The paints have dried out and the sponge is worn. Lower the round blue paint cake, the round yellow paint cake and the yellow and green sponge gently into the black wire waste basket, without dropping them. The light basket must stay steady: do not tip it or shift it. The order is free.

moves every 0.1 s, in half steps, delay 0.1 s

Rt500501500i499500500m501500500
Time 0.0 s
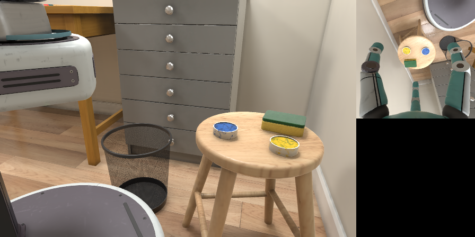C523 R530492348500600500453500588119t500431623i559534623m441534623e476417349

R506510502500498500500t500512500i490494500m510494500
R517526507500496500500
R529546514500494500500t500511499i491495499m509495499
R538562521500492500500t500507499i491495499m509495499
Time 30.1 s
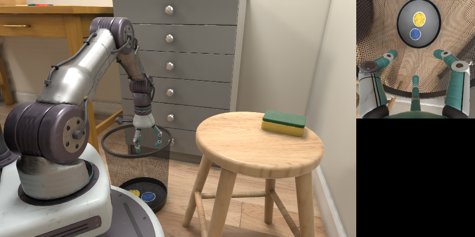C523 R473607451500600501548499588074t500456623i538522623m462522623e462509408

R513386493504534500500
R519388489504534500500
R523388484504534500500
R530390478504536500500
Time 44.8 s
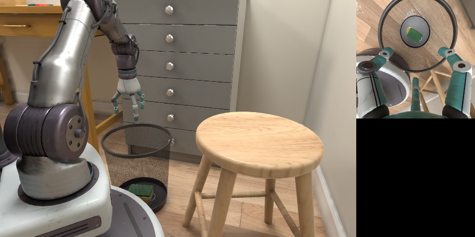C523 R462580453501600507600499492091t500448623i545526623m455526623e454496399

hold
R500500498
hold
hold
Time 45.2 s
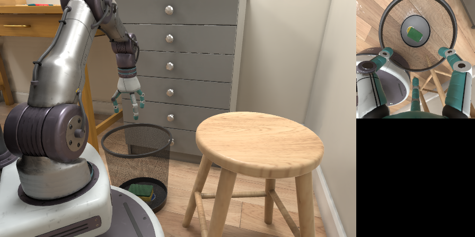C523 R462580453501600507600499492091t500448623i545526623m455526623e454496399

hold
hold
hold
hold
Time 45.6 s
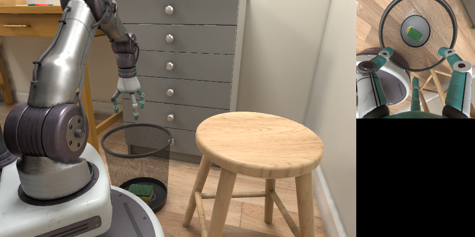C523 R462580453501600507600499492091t500448623i545526623m455526623e454496399

done
